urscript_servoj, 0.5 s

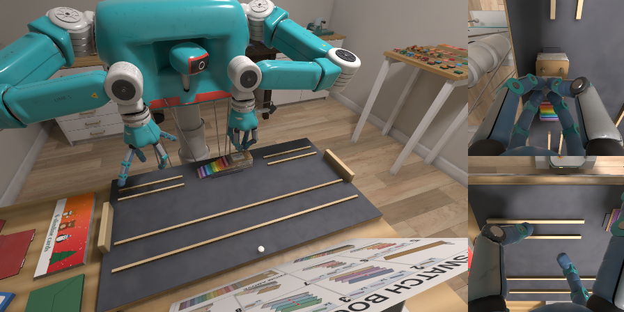R joints 66 46 -64 124 79 -96 43, 345 -143 104, 0 0 -100, 71 71 0, 45, tips 0 -29 123, 96 0 108, 0 29 123, -96 0 108. L joints 65 39 -64 122 -105 98 137, 337 114 88, 0 -1 -100, 71 71 0, 8, tips 0 10 122, 11 0 123, 0 -12 123, -11 0 123. Torso joints 480. Base. Camera 825 -70 495, -72 23 -65, 31 95 -1
servoj([1.1588, 0.7974, -1.1098, 2.1638, 1.3870, -1.6727, 0.7585]) # right
rq_move(163) # right
set_thumb([0.000, -0.029, 0.123]) # right
set_index([0.096, 0.000, 0.108]) # right
set_middle([0.000, 0.029, 0.123]) # right
set_ring([-0.096, 0.000, 0.108]) # right
servoj([1.1276, 0.6842, -1.1195, 2.1353, -1.8275, 1.7035, 2.3868]) # left
rq_move(238) # left
set_thumb([0.000, 0.010, 0.122]) # left
set_index([0.011, 0.000, 0.123]) # left
set_middle([0.000, -0.012, 0.123]) # left
set_ring([-0.011, 0.000, 0.123]) # left
set_torso([0.480])
set_base([0.000, 0.000, 0.0000])

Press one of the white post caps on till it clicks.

servoj([1.1594, 0.7967, -1.1102, 2.1638, 1.3867, -1.6734, 0.7595]) # right
set_thumb([0.000, -0.030, 0.123]) # right
set_index([0.096, 0.000, 0.109]) # right
set_middle([0.000, 0.030, 0.123]) # right
servoj([1.1090, 0.7104, -1.1225, 2.1567, -1.8326, 1.6974, 2.3800]) # left
rq_move(255) # left
set_thumb([0.000, 0.005, 0.119]) # left
set_index([0.000, 0.000, 0.117]) # left
set_middle([0.000, -0.003, 0.118]) # left
set_ring([0.000, 0.000, 0.117]) # left
